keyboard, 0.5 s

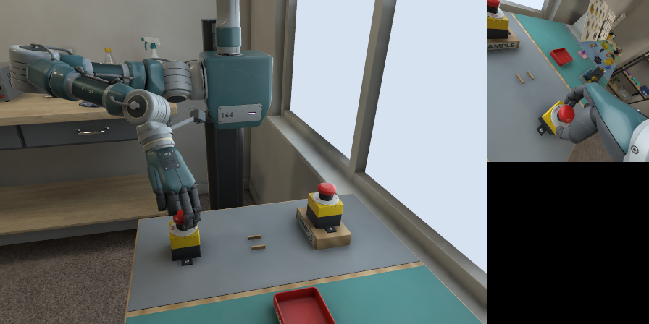R -123 376 533, -1 100 1, 55 2 -84, 48, tips 15 15 124, 24 77 125, 6 78 126, -10 40 65, -22 40 57. Base. Camera 465, 0 44 90, 100 0 0

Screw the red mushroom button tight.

> a1 s2 q41 little 0 0 1
